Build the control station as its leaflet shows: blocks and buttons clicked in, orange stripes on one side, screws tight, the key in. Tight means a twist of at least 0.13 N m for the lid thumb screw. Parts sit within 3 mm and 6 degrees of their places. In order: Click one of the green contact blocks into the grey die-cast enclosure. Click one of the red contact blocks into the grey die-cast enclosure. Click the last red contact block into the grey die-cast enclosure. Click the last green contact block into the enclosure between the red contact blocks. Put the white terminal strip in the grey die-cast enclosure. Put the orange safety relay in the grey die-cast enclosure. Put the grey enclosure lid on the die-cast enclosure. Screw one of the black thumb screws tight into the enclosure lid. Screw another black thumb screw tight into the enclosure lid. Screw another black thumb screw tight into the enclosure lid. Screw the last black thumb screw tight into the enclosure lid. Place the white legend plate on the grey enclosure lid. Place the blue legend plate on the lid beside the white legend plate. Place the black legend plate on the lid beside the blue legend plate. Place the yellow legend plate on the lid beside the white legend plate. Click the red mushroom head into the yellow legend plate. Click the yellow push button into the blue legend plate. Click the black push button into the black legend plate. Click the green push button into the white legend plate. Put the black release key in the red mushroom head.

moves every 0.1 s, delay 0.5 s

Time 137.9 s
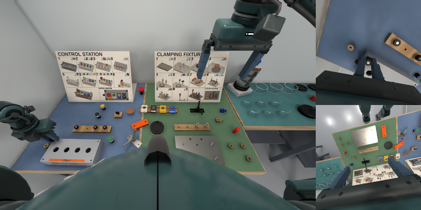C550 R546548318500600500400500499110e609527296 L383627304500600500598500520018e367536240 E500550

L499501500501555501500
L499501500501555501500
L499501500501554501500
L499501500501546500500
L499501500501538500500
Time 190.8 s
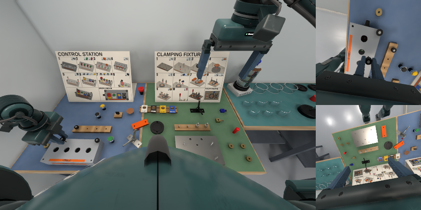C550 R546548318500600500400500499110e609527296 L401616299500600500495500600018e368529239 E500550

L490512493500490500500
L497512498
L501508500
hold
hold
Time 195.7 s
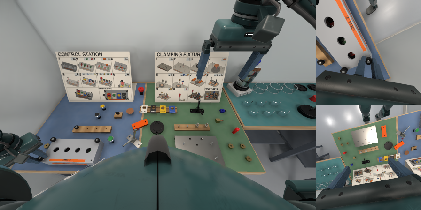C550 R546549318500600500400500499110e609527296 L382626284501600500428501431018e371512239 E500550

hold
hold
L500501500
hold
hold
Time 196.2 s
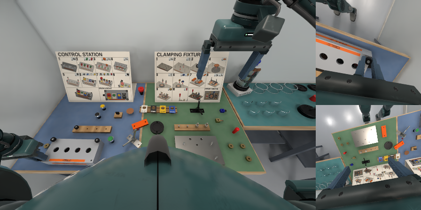C550 R546549318500600500400500499110e609527296 L382626285501600500401501488018e371512239 E500550

hold
L500500500
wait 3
L500500500500496500514
L499502500500475500509
L499503500500453500500
L499502500500443500500
L499501500500440500500
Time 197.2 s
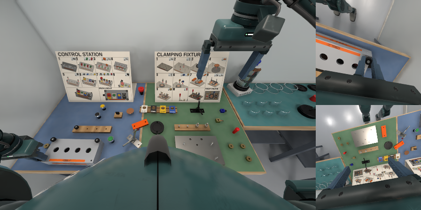C550 R546549318500600500400500499110e609527296 L382626284501600500401501489018e371512239 E500550

L500500500500440500500
L500500500500440500500
L501500500500440500500
L500500500500440500500
L500500500500440500500
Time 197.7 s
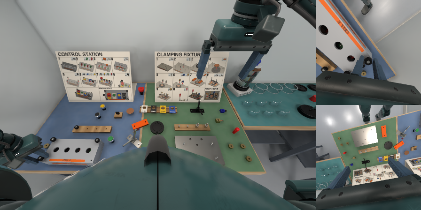C550 R546549318500600500400500499110e609527296 L382627284500600500423500436027e371513239 E500550

L500500500500440500500
L501500500500440500500
L501501500500440500500
L501501500500440500500
L500500500500441501500
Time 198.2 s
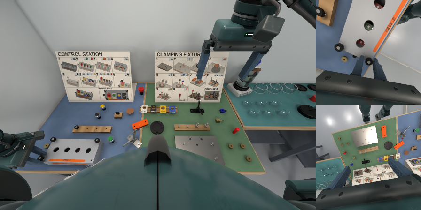C550 R546549318500600500400500499110e609527296 L381627284500600500534500406027e370513238 E500550

L500500500500440501500
L500500499500440500500
L500500499500440500500
L499500500500440500500
L500501500500441500500
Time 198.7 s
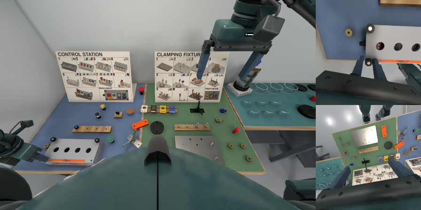C550 R546549318500600500400500499110e609527296 L382627284500600500600500490027e370514238 E500550

L500500500500440500500
L500500500500440500500
L500499500500440501500
L500500500500440501500
L500500500500444500500
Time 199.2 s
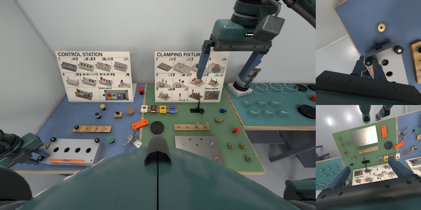C550 R546549318500600500400500499110e609527296 L382627284500600499552501585027e370515237 E500550

L500500500500465500500
L500500500500488500500
hold
hold
L500500500500525500473
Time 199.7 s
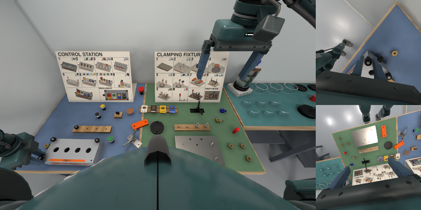C550 R546549318500600500400500499110e609527296 L382627284500600499447500585027e370515236 E500550

L500500500500550500500
L500500500500559500500
L499499500500559500500
L499499500500560500500
L500499500500560500500
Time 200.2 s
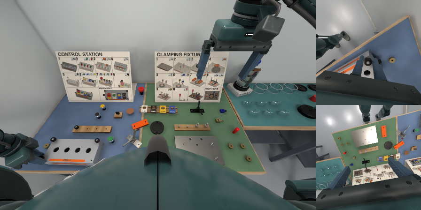C550 R546549318500600500400500499110e609527296 L382627284500600499434500575027e370516236 E500550

L500500500500560500500
L500500500500560500500
L500500500500560500500
L500500500500560500500
L500500500500560500500
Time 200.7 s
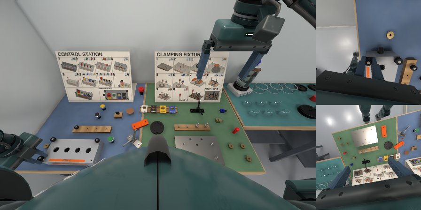C550 R546549318500600500400500499110e609527296 L382627284500600499536501593018e370515236 E500550

L500500500500560500500
L500500500500560500500
L499500500500561500500
L499500500500560500500
L499500500500560501500
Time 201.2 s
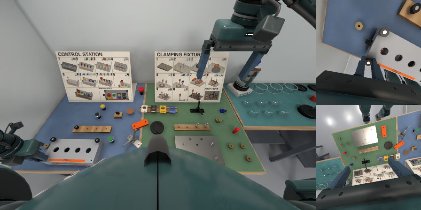C550 R546549318500600500400500499110e609527296 L382627284500600500598500519018e370514237 E500550

L499500500500560500500
L499500500500560500500
L499500500500560500500
L499501501500560500500
L499501501500560501500
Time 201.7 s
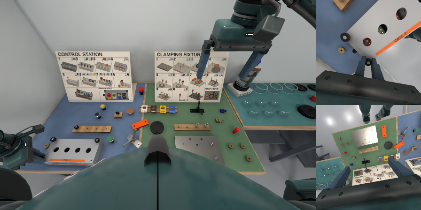C550 R546549318500600500400500499110e609527296 L382627284500600500550501414018e370514238 E500550

L499501501500560500500
L499501501500561500500
L499501501500556500500
L499501501500536500500
hold
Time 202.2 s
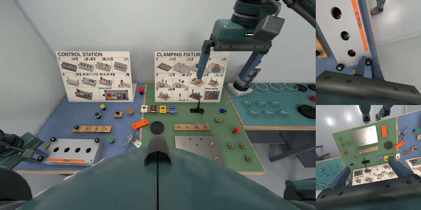C550 R546549318500600500400500499110e609527296 L382627284500600500444501417018e370513239 E500550

L499501501500502500500
hold
hold
L500500500500500500500
hold
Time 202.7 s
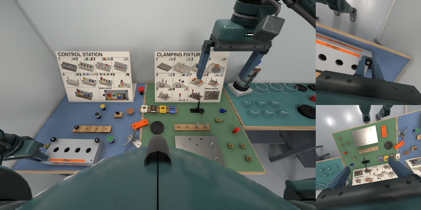C550 R546549318500600500400500499110e609527296 L382627284501600500401501488018e370513239 E500550

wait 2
L499500500500476500514
L499500500500452500509
L499500501500442501500
L499500501500441501500
L499500501501440500500
L500501500500439500500
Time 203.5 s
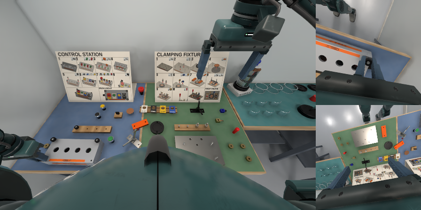C550 R546549318500600500400500499110e609527296 L382627284501600500401501487018e371513239 E500550

L500500499500439500500
L500500500500440500500
L500500500500440500500
L500500500500440500500
L500500500500440500500
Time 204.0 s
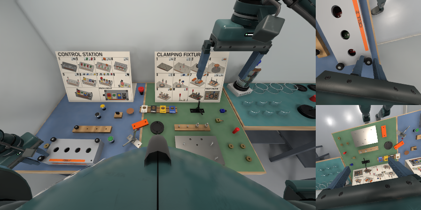C550 R546549318500600500400500499110e609527296 L382627284500600501465501406027e371513239 E500550

L500500500500441500500
L500500500500440501500
L500500500500440501500
L500500501500440500500
L500500500501440500500
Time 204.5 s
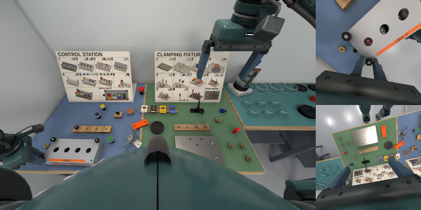C550 R546549318500600500400500499110e609527296 L382627284500600500570500428027e370514238 E500550

L500500500500440500500
L501500500500440500500
L501501500500440500500
L501501500500440500500
L500500500500440500500
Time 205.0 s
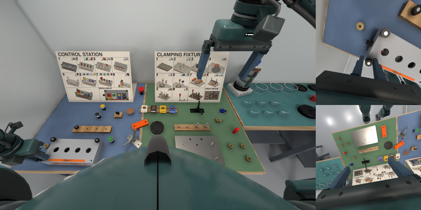C550 R546549318500600500400500499110e609527296 L382627284499600500595501531027e370515237 E500550

L499499500500440500500
L500499500500440500500
L500500499500443500500
L500500499500462500500
L500500500
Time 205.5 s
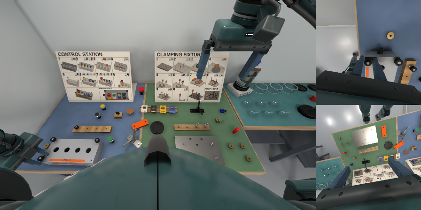C550 R546549318500600500400500499110e609527296 L382627284500600499513501599027e370516237 E500550

hold
L500500500500500500500
hold
L500500500500503500473
L500500500500523500500
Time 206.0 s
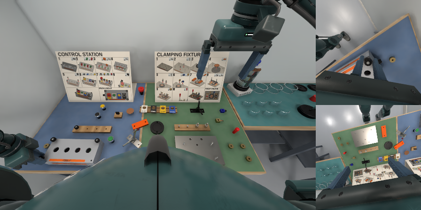C550 R546549318500600500400500499110e609527296 L382627284500600500431500572027e370516236 E500550

L500501500500546500500
L499501500500557500500
L499501500500559500500
L499501500500560500500
L499501500500560500500
L500501500500560500500
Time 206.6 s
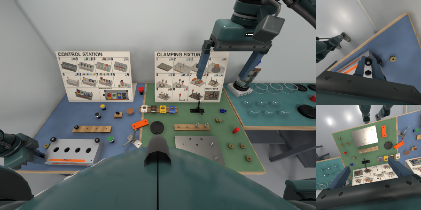C550 R546549318500600500400500499110e609527296 L382627284500600500441501581018e370516236 E500550

L500501500500561500500
L500501500500560500500
L500501500500560500500
L500500500500560500500
L500500500500560500500
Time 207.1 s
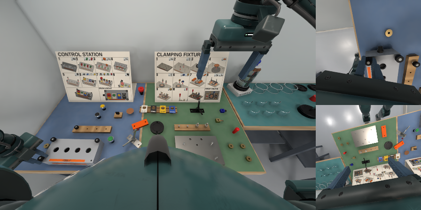C550 R546549318500600500400500499110e609527296 L382627284500600499534500594018e370515237 E500550

L500500500500560500500
L500501500500560500500
L500500500500560500500
L500500500500560500500
L500501500500560500500
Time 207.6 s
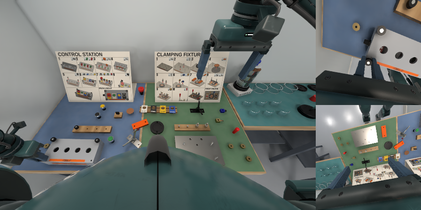C550 R546549318500600500400500499110e609527296 L382627284500600500600500498018e370514237 E500550

L499501500500560500500
L499501500500560500500
L500501500500560500500
L500501500500560500500
L500501500500559500500
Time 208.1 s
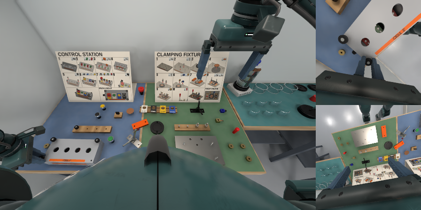C550 R546549318500600500400500499110e609527296 L382627284500600500542500409018e370514238 E500550

L500500500500560500500
L500500500500557500500
L500500500500537500500
L500500500500515500500
hold
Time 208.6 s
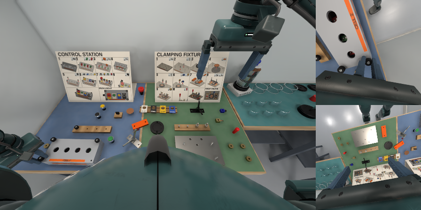C550 R546549318500600500400500499110e609527296 L382627284500600501437500423018e370513239 E500550

hold
L500500500500475500515
L500500500500450500509
L500500500500441500500
L499500500500440500500
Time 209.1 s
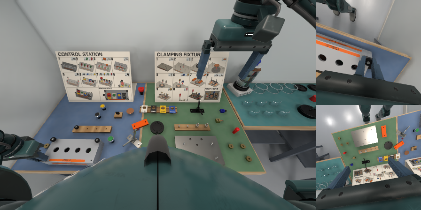C550 R546549318500600500400500499110e609527296 L382627284500600500401500490018e371513239 E500550

L499500500500440500500
L500500500500440500500
L501500500500440500500
L501501500500440500500
L500501500500440500500
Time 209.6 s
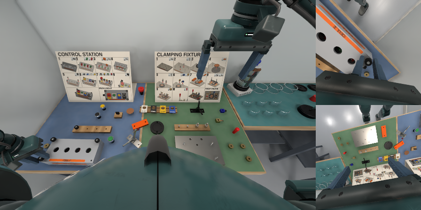C550 R546549318500600500400500499110e609527296 L382627284500600500422500437027e371513239 E500550

L499500500500440500500
L500500500500440500500
L500500500500440500500
L500500500500440501500
L500500501500441501500
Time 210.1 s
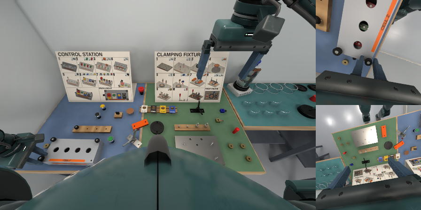C550 R546549318500600500400500499110e609527296 L382627284500600500522500403027e370514238 E500550

L500500501501440500500
L500500500501440500500
L500500500500440500500
L501500500500440500500
L501500500500440500500
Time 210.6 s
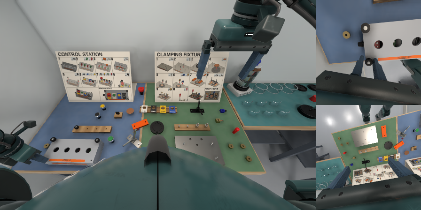C550 R546549318500600500400500499110e609527296 L382627284499600500597501478027e370515237 E500550

L501500500500440500500
L500500500500440500500
L499500500500440500500
L499500499500440500500
L500501499500444500500
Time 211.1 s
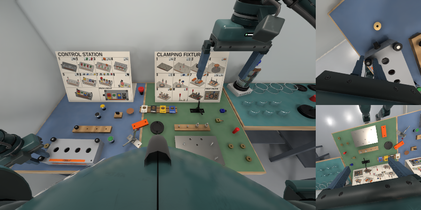C550 R546549318500600500400500499110e609527296 L382627284499600500563501578027e370515237 E500550

L500500500500465500500
hold
hold
L500500500500500500500
hold
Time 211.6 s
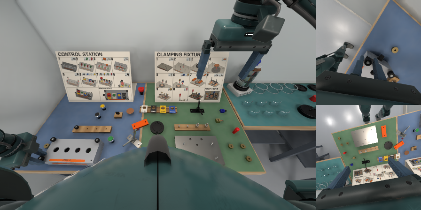C550 R546549318500600500400500499110e609527296 L382627284500600500467500595027e370516236 E500550

hold
L500501500500525500474
L500501500500550500500
L500500500500559500500
L500499500500560500500
L500499500500560500500
L500500500500560500500
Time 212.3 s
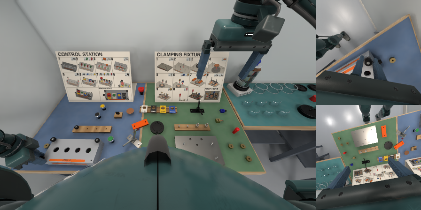C550 R546549318500600500400500499110e609527296 L382627284500600500431500573027e370516236 E500550

L500500500500560500500
L500500500500560500500
L500500500500560500500
L500500500500560500500
L500501500500560500500
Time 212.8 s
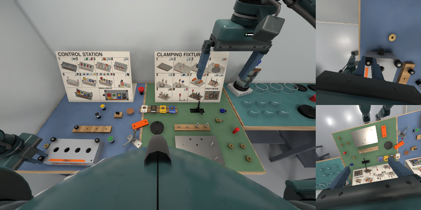C550 R546549318500600500400500499110e609527296 L383627284500600500527501596018e370516236 E500550

L500501500500560500500
L500501500500560500500
L500501500500560500500
L499501500500560500500
L499501501500560500500
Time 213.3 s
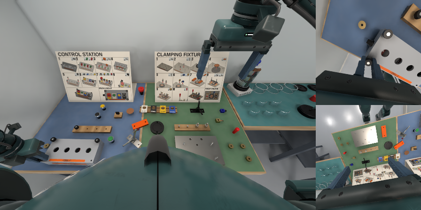C550 R546549318500600500400500499110e609527296 L382627284499600500598501518018e370515237 E500550

L499501500500560500500
L500501500500561500500
L500500500500560500500
L500500500500560500500
L500500500500560500500
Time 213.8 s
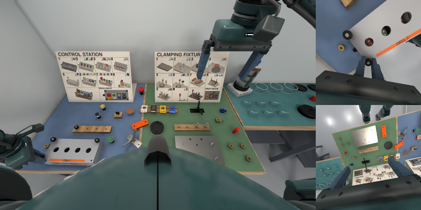C550 R546549318500600500400500499110e609527296 L382627284500600500559500419018e370514238 E500550

L500500500500560500500
L500500500500559500500
L500500501500555500500
L500500501500536500500
hold
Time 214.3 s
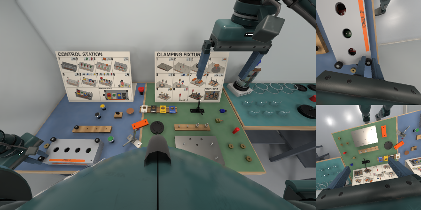C550 R546549318500600500400500499110e609527296 L382627284500600501453501412018e370514239 E500550

L500500500500502500500
hold
L500500500500496500515
L500500500500475500509
L500501500500453500500
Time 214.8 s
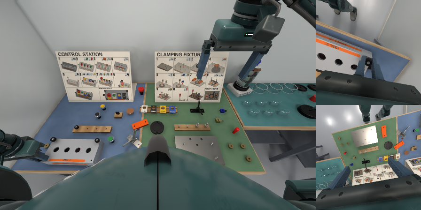C550 R546549318500600500400500499110e609527296 L382627284500600500401500489018e370513239 E500550

L500501500500443500500
L499501500500440500500
L499501501500440500500
L499501501500440500500
L499501500500441500500
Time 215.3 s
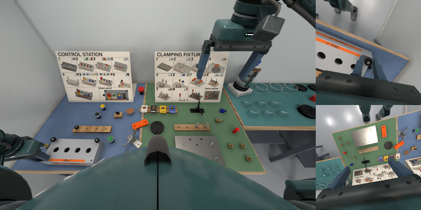C550 R546549318500600500400500499110e609527296 L382627284500600500403500475027e370513239 E500550

L500501500500440500500
L500501500500440500500
L500501499500440500500
L501501500500441500500
L501501501500441500500
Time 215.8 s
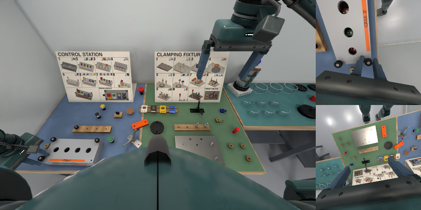C550 R546549318500600500400500499110e609527296 L382627284500600501478501402027e370514238 E500550

L500502501500440500500
L500501499500440500500
L499501499500440500500
L499501500500440501500
L499500501500439501500
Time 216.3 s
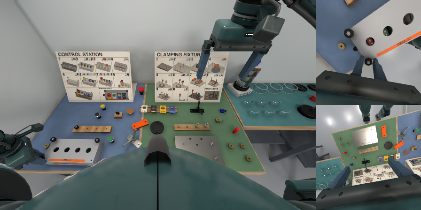C550 R546549318500600500400500499110e609527296 L382627284500600500578500437027e370515238 E500550

L499500501500439500500
L499500500500440500500
L500500500500440501500
L501500500500440500500
L501500500500440500500
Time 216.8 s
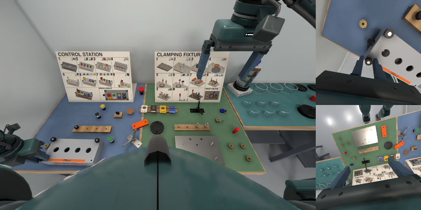C550 R546549318500600500400500499110e609527296 L382627284500600499591501542027e370515237 E500550

L500500500500440500500
L500501500500444500500
L500500500500465500500
L500500501500487500500
hold
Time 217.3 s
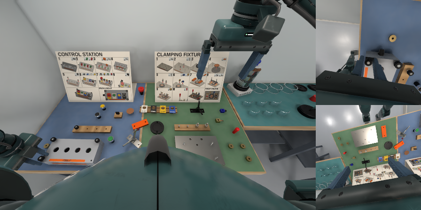C550 R546549318500600500400500499110e609527296 L383627284500600500502500600027e370516236 E500550

hold
L500500500500524500473
L500501500500547500500
L500500500500555500500
L499500500500555500500
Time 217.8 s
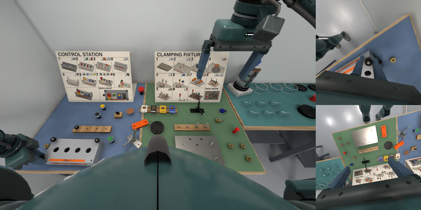C550 R546549318500600500400500499110e609527296 L382627284500600500432501573027e370516236 E500550

L500500500500555500500
L500500500500556500500
L500500500500556500500
L500501500500556500500
L500501500500556500500
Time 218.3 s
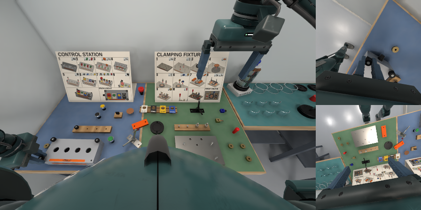C550 R546549318500600500400500499110e609527296 L382627284500600499480501598018e370516236 E500550

L500501500500556500500
L500501500500556500500
L500501500500556500500
L500501500500556500500
L499501500500556500500
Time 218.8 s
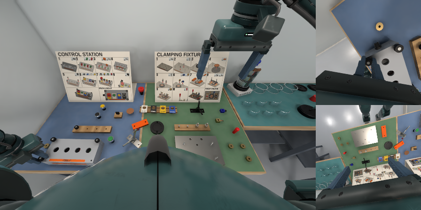C550 R546549318500600500400500499110e609527296 L382627284499600500574501567018e370515237 E500550

L500501500500556500500
L500501500500556501500
L500501500500555501500
L499501500500556500500
L499501500499557500500
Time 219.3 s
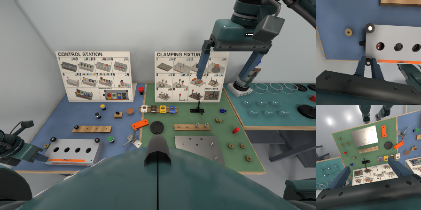C550 R546549318500600500400500499110e609527296 L382627284500600500595501470018e370515237 E500550

L499502500499555500500
L499502500500546500500
L498502501500537500500
L498501501500532500500
L498501501500532500500
